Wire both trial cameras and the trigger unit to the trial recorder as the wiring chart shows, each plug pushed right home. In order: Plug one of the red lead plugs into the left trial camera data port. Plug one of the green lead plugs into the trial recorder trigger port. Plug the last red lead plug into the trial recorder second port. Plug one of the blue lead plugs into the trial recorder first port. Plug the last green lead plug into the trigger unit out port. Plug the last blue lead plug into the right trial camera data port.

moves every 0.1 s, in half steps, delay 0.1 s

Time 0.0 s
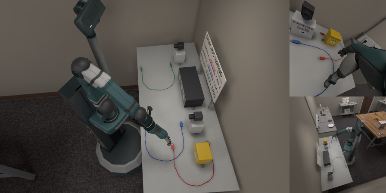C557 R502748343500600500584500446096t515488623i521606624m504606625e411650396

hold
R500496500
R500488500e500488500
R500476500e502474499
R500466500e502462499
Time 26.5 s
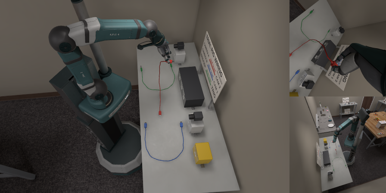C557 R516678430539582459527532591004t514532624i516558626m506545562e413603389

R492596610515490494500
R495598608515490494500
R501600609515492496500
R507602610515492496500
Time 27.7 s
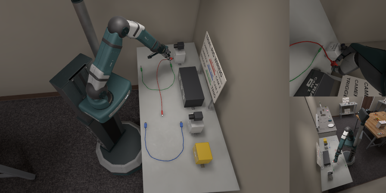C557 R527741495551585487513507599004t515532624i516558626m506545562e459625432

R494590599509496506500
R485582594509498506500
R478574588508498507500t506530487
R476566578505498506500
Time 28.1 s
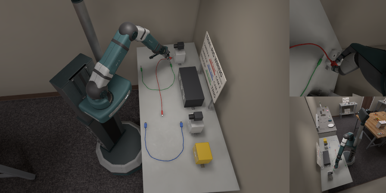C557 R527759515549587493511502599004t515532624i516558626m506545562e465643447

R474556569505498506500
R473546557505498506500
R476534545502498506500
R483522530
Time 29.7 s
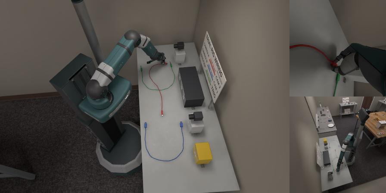C557 R520784523541591494514500599005t515531625i518558626m506545562e467662456

R491510494499460448500t503513496i501487495
R491514494502460439500t502512497i502487496
R491514494504468445500
R494512495505478456500t502511497i502487496
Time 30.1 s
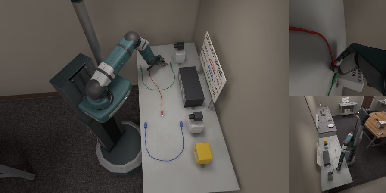C557 R520785522568573508490499599005t517532624i516559626m506545562e466665458

R496510495504488475500
R498506497502496489500t502511497
hold
hold
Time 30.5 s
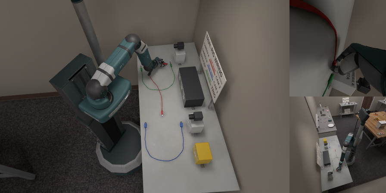C557 R519785522580557517479500598005t517532624i516559626m506545562e467670459

R501480502t502514496i503484494m500500501
R504454509499502506500t503523492i505475489m500500502
R515436536499506518500t503530487i506469484m500500501
R525438561495512531500t502531487
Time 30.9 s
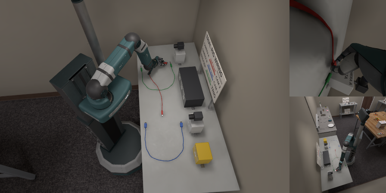C557 R520781523579558517480500598005t518531625i516558626m507545563e466666458

R525460564495512531500i506469484
R517486547496510525500m500500499
R506498525498506514500t502531487
hold
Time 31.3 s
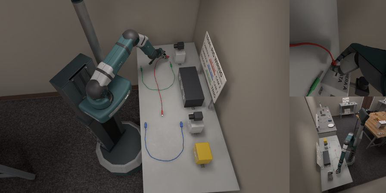C557 R524774534568573509487499599004t517532624i516558626m507545563e465662458

hold
hold
hold
R514502502500502500500
R527502503
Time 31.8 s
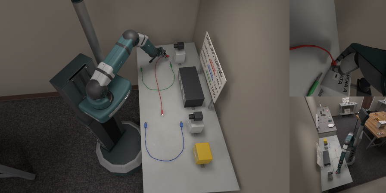C557 R524774535566575508488499599004t517532624i516558626m507545563e464662458

R540502503500504497500
R541500502
R533502501500504497500
R521500502
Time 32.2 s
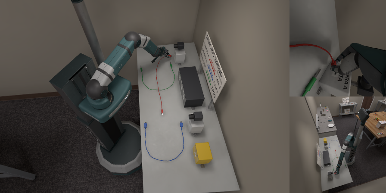C557 R531774536567574507491500600004t517532624i516558626m507545563e467666457

R511498502
hold
hold
hold
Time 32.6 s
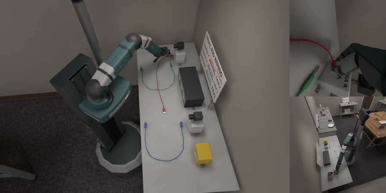C557 R534774536568573506491499600004t517532624i516558626m507545563e468667457

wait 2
R502500499
R503498498
R506498498t501531487
R506500501
R506502501499500498500
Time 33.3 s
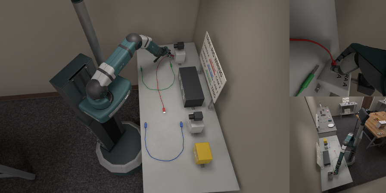C557 R534774536568573506492500600004t516532624i516558626m507545563e468667457

R506500498498498497500
R506498498496496495500
hold
hold
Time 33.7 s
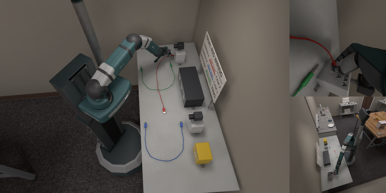C557 R535774536569572506490502599004t515532624i517558626m507545563e468668457

hold
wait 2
R500500500
R494500499
R493500500
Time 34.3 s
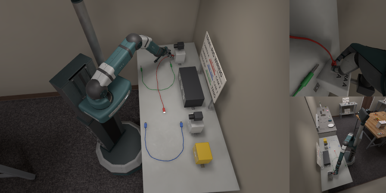C557 R535774536569572506490502599004t515532624i516558626m507545563e468668457

R493500500
R494500499500500500500
R496500501
Rt506531487
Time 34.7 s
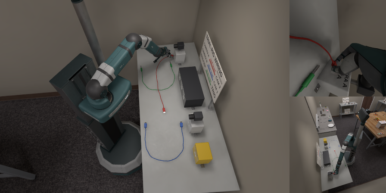C557 R534774536569572506489501599004t514532624i516558626m507545563e468667457

hold
R499498498
hold
R499500498501502502500
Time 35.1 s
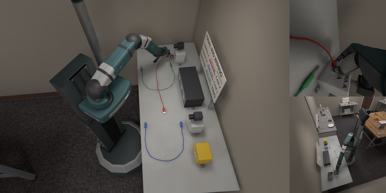C557 R533774536569572506489501599004t515532624i516558626m507545563e468667457

R500500497509508506500
R500498497516512508500
R501498494517514510500
R501500494514512509500
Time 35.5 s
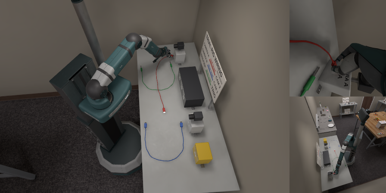C557 R533774536566574508495494600004t515532624i516558626m507545563e468667457

hold
R500500500503502500500
hold
hold
hold
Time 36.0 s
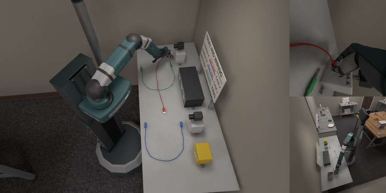C557 R533774535564576509499489599004t515532624i516558626m507545563e468667457

R500498500499498498500
R502498499496498498500
R504498499
hold
R506500501499500498500
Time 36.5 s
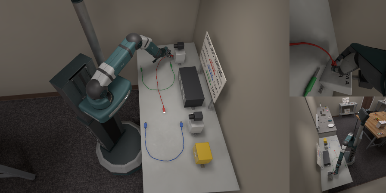C557 R534774535565576508498490600004t515532624i516558626m507545563e468667457

R507500500498498497500
R507500500496498495500
R504500499496496495500t507531486
hold
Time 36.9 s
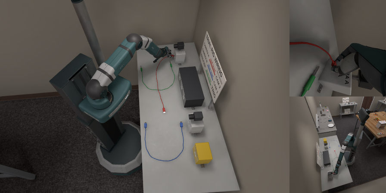C557 R535774535566575508497492600004t515532624i516558626m507545563e469668457

hold
R502500499
Rt503531487
hold
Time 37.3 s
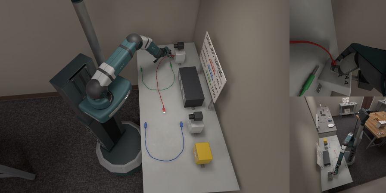C557 R535774535567574508496493600004t518532624i516558626m507545563e469668457

hold
R502500496t503533485i506467482
R504500495499500498500t504534484i507466481
R507500492498498497500
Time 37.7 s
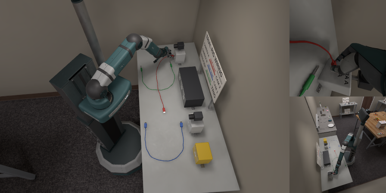C557 R535774535567574508496493600004t517532624i516558626m507545563e469668457

R510502493496498495500
R512502493496498495500
R515502494
R518500494498500497500
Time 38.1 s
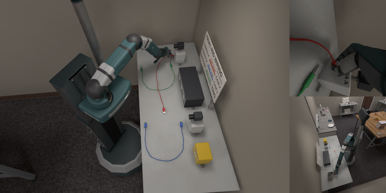C557 R535774535569572508494495600004t517533624i516559626m507545563e469668457

R522500493t502533485
R525502494
R525502494
hold
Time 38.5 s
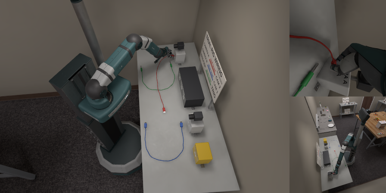C557 R536774535570571507493497600003t520534624i516560626m507545563e469668457

hold
hold
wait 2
R522502493500502500500
R522500493
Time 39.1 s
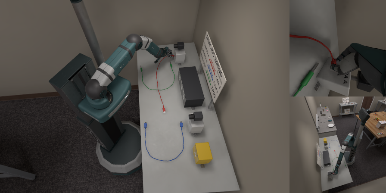C557 R536774535570571507493497600003t521535624i515560626m507545563e469669457

R525500494499502498500
R527500493
R530500490
R530500490
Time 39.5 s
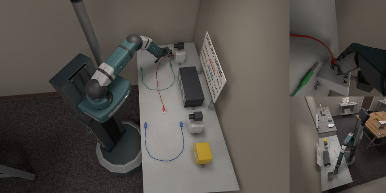C557 R537774535570571507493498600002t522535624i515560626m507545563e469668456

hold
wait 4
R528502491
R531502492499502498500
R533502491
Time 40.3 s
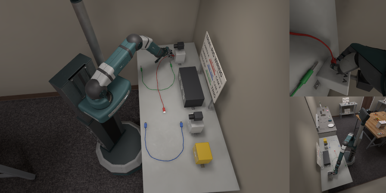C557 R537773535570571506493498600002t523536623i515561626m507545563e470668456

R534502489
R529504489
R528504487
R529504489
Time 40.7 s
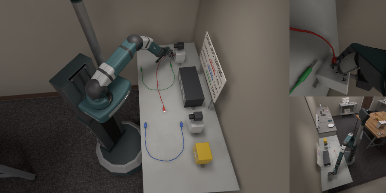C557 R539773535570571506493499600001t523537623i515562626m507545563e470669456

hold
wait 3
R513504490t497526488i507465483
R500502493500500500500t496523490i506467485
R492502496t496521491i506469487
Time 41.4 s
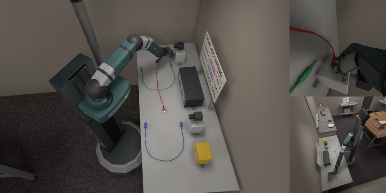C557 R539773535570571506493499600001t522537623i515562626m507545563e470668456

R490500497501500502500t496520492i505470488
R492500499t497520492i505471488
R496498501500500500500t498520492i505473489
R497500502t498520492i503474489
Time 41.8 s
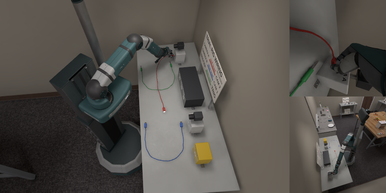C557 R537773534570571506492498600003t521535624i516561627m507545563e469667456

Ri504475490
R500500500t499520493
R502500499
hold
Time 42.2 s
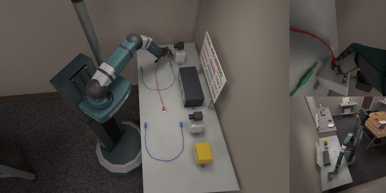C557 R536773535570571507492499600003t519534624i515561626m507545563e469667456

R502500496
Rt501520492i504477491
R502500499499498496500
R500502500500494487500
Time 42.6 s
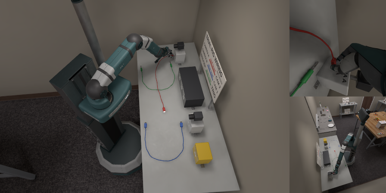C557 R537773534570571506492499600003t520534624i515561626m507545563e469667456

R499504498500492487500
R499504498500496493500
hold
hold
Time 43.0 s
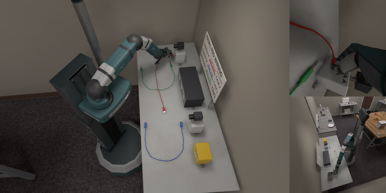C557 R537774534574566509488500599003t522535624i515561626m507545563e469668457

hold
hold
R500498500495496496500
R501496502489494496500
R501496502489494496500
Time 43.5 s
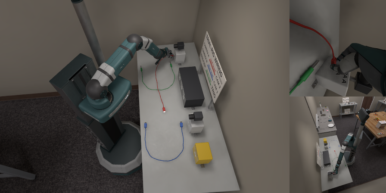C557 R537774535575565509486502599003t522535624i515561626m507545563e469668457

R501498502492494496500
hold
R500498500497498500500
R500498500
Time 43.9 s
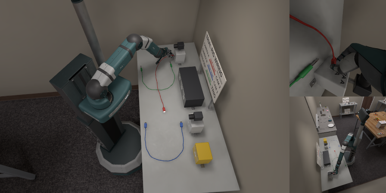C557 R537773535576564508483507598003t522535624i515561626m507545563e469668457

hold
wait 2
R502502499
hold
R502502499
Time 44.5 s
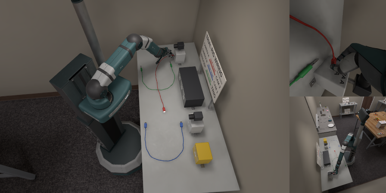C557 R537773535576564508483508598003t522535624i515561626m507545563e469668457

R504500499
R506500498499500498500
R507500500
R507500500499498498500
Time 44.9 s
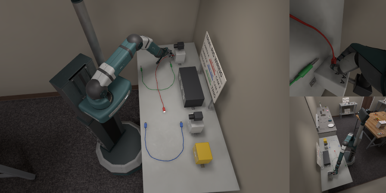C557 R538773535576564508483508598003t522535624i515561626m507545563e469669457

R507500500498498497500
R507500500
hold
hold
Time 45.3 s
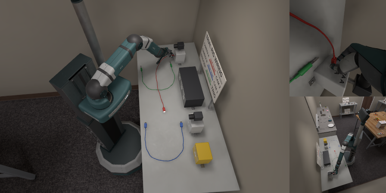C557 R538773535577563508482510598002t524536623i515561626m507545563e469669457

hold
hold
R506502498497498500500t498524490i505471488
R506502498496498498500t498526489i506470487
R507502500493496498500i506470486
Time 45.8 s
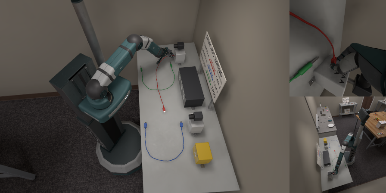C557 R538773535577563508481511598002t524536623i516561627m507545563e469669457

R507502500493496498500i506469486
R507502500495496496500
R509502498496498498500
hold
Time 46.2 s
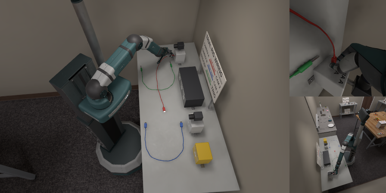C557 R539773535578562507479515597001t526537623i515561627m507545563e469669457

R509502498497500500500
Rt494523490
R509502498499500498500
hold
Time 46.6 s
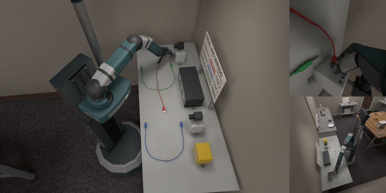C557 R539773535578562507478517596000t526537623i515561627m507545563e469669457

hold
R508502497
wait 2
R502502499500500500500t492519492i505472488
R494502499t492516494i505475490
R480502500501498502500t491514495i504478492
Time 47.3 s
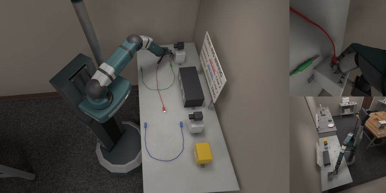C557 R539773535578562507478517596001t526537623i515561627m507545563e469669457

R463500500502498503500t493513496i504480493
R447502502505498504500t494513496i503481494
R438508504509500506500t497513495i502483494
R436520508515500506500t499513495
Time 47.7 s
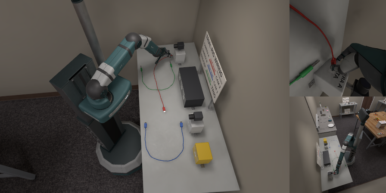C557 R532774535577563509477515596004t519534624i516561627m507545563e467666458

R442528508518502504500i503484495
R455536506517502502500t500513496i502485495
R471538504512502503500i502486495
R484536502507502502500t501513496
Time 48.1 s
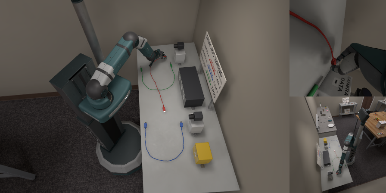C557 R521779537575564515477503597004t519533624i515561626m507545563e464668460

R494526502i502486496
Ri502487496
hold
hold
